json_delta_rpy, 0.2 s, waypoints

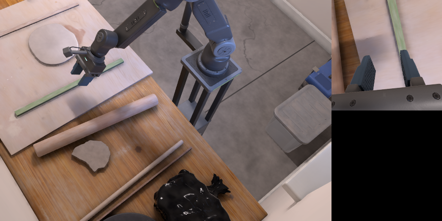R 493 -195 100, 59 -3 -81, -7 -100 -1, 46. Camera 803 463 1147, -40 -31 -86, -78 61 14

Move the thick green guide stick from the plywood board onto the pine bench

{"arm": {"position": {"x": 6.9, "y": -29.5, "z": -14.8}, "rotation": {"roll": -0.9, "pitch": 1.6, "yaw": 3.5}}}
